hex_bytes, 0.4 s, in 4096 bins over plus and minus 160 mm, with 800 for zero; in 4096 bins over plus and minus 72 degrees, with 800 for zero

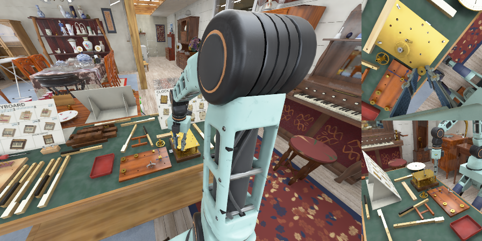R -7 484 449, 0 100 0, 93 0 -36, 25. Base. Camera 603, 0 58 81, 100 0 0

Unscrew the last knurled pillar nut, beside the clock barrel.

7FE8017F27FB7FC6C9FFF800800800
